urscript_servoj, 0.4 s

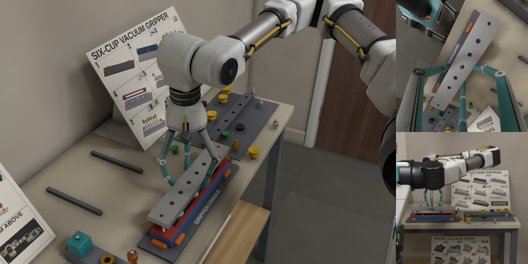R joints 112 52 -101 133 97 -85 81, 475 -157 78, 0 0 -100, 100 -1 0, 57, tips 0 -38 203, 27 20 203, -27 19 203. Torso joints 254. Base. Camera 149 383 659, 39 -71 -59, -88 -47 -2
servoj([1.9596, 0.9014, -1.7566, 2.3207, 1.7014, -1.4827, 1.4064])
rq_move(172)
set_thumb([0.000, -0.038, 0.203])
set_index([0.027, 0.020, 0.203])
set_middle([-0.027, 0.019, 0.203])
set_torso([0.254])
set_base([0.000, 0.000, 0.0000])

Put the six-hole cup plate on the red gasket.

servoj([1.9517, 0.8950, -1.7594, 2.3119, 1.7008, -1.4831, 1.3954])
rq_move(194)
set_thumb([0.000, -0.021, 0.200])
set_index([0.024, 0.009, 0.202])
set_middle([-0.024, 0.008, 0.202])
set_base([0.000, 0.000, 0.0001])
